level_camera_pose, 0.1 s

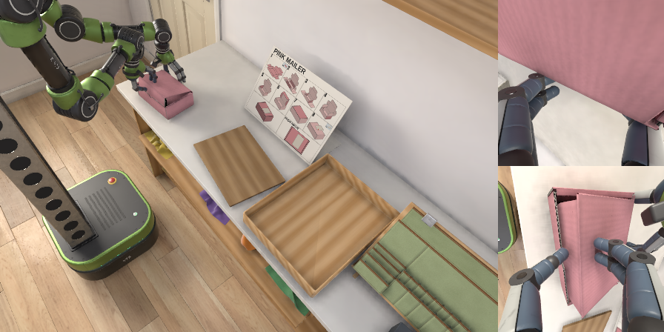R -397 982 1167, 24 90 35, 59 -42 69, 35, tips 0 -26 146, 12 26 147, -12 26 147. L -296 1047 1274, 38 87 -33, -66 50 56, 60, tips 0 39 146, 12 -38 147, -12 -38 147. Base. Camera 1089, 3 80 60, 100 -4 0
R401745542524590535559458569035t500500500i500500500m500500500 L426762569538587467434550556060t500500500i500500500m500500500 B500500500

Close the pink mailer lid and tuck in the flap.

R401746542523591535559458569033m500497499 L426762569538587468434550556059i500500499
